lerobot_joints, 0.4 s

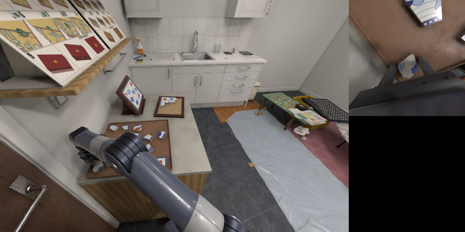R joints -54 67 37 0 76 65, 441 517 843, 0 0 -100, -19 -98 0, 63. Torso joints 455. Base. Camera 26 147 1491, 77 -7 -63, -10 -100 0
{"j1.pos": -53.6, "j2.pos": 67.0, "j3.pos": 37.3, "j4.pos": 0.0, "j5.pos": 75.9, "j6.pos": 64.6, "grip.pos": 57, "t1.pos": 455.0, "forward.pos": 0.0, "left.pos": 0.0, "turn_left.pos": 0.0}

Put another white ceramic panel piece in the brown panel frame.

{"j1.pos": -53.6, "j2.pos": 67.1, "j3.pos": 37.3, "j4.pos": 0.0, "j5.pos": 75.8, "j6.pos": 64.1, "grip.pos": 38, "t1.pos": 455.0, "forward.pos": 0.0, "left.pos": -0.2, "turn_left.pos": 0.0}
